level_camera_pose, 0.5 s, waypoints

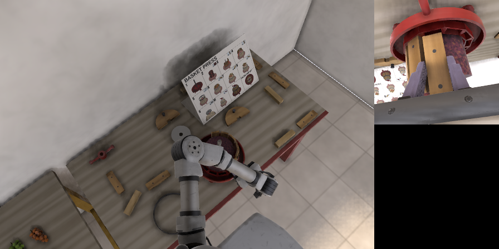R 120 1285 404, -45 70 55, -77 0 -63, 35. Base. Camera 2147, -7 90 44, 100 8 0
R530821351455570555423500437035 B500500500

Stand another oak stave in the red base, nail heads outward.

R529822352455571555423500437029
